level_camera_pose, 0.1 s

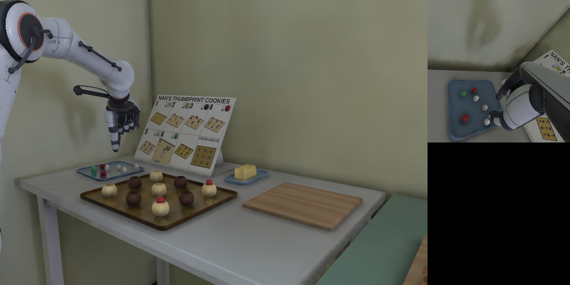R -342 228 1173, -8 99 13, -13 -14 98, 16, tips 21 40 177, 21 93 178, 9 62 105, -14 57 93, -30 55 84. Base. Camera 343, 0 19 98, 100 1 0
R415557543492599513487486598016t500500500i500500500m500500500r500500500l500500500 B500500500

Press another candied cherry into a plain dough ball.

R411558541477597506489491599015i500499500m499501500
